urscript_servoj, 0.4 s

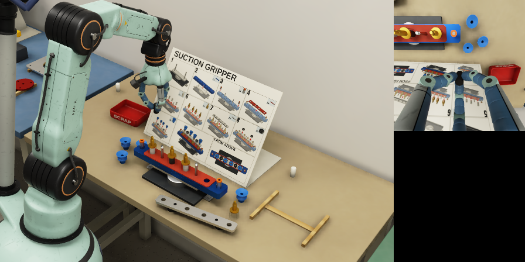R joints -22 0 109 -5 62 -51, 357 142 1016, -1 -1 -100, 24 97 -1, 10, tips 0 -13 146, 12 7 146, -11 6 146. Torso joints 191. Base. Camera -428 -1112 1966, 49 65 -58, 81 -59 2
servoj([-0.3923, -0.0043, 1.8997, -0.0830, 1.0848, -0.8982])
rq_move(236)
set_thumb([0.000, -0.013, 0.146])
set_index([0.012, 0.007, 0.146])
set_middle([-0.011, 0.006, 0.146])
set_torso([0.191])
set_base([0.000, 0.000, 0.0000])

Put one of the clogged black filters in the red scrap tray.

servoj([-0.5839, 0.1486, 1.8080, -0.1143, 1.0387, -0.6938])
rq_move(255)
set_thumb([0.000, -0.002, 0.140])
set_index([-0.003, -0.002, 0.137])
set_middle([0.003, -0.001, 0.137])
set_base([0.000, 0.000, -0.0001])
